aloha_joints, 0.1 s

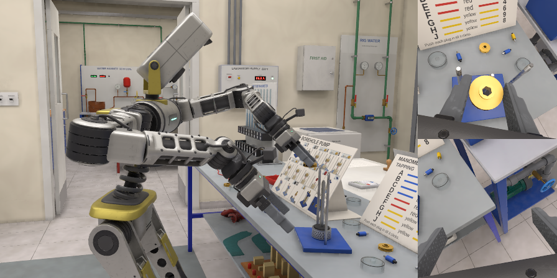R joints 79 90 -90 128 47 -49 -125, 453 -360 187, 72 0 -69, 0 -100 0, 110. L joints 105 16 -103 98 -123 65 80, 553 -23 254, 70 -17 -70, -23 -97 0, 41. Torso joints 405. Base. Camera 382 -1194 476, -12 98 -13, 99 13 1
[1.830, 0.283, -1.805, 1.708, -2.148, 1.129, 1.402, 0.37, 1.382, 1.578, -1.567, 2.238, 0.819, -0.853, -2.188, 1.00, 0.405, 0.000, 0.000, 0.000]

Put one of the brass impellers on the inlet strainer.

[1.820, 0.257, -1.792, 1.631, -2.117, 1.075, 1.308, 0.29, 1.382, 1.578, -1.567, 2.238, 0.819, -0.853, -2.188, 1.00, 0.405, 0.000, 0.000, 0.000]
